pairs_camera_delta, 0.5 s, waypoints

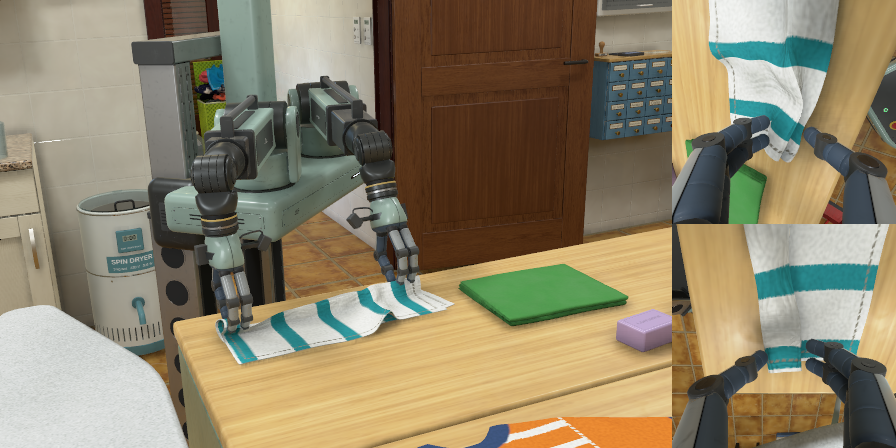R -177 156 1254, 8 96 25, 46 19 -87, 41, tips 0 -27 146, 12 32 146, -12 32 146. L 118 97 1398, 19 98 -3, -42 11 90, 37, tips 0 31 145, 12 -23 147, -12 -24 147. Camera 1404, -4 -95 -30

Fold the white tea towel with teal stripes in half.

R: position x=-3 y=-3 z=+8 rotation rx=+1.8 ry=-0.4 rz=+1.1 grip=+16 thumb thumb_x=+0 thumb_y=-10 thumb_z=-1 index index_x=+0 index_y=+5 index_z=+0 middle middle_x=+0 middle_y=+5 middle_z=+0 | L: position x=-4 y=-2 z=+7 rotation rx=+1.6 ry=-0.4 rz=+0.9 grip=+22 thumb thumb_x=+0 thumb_y=+8 thumb_z=+1 index index_x=+0 index_y=-15 index_z=-1 middle middle_x=+0 middle_y=-14 middle_z=+0
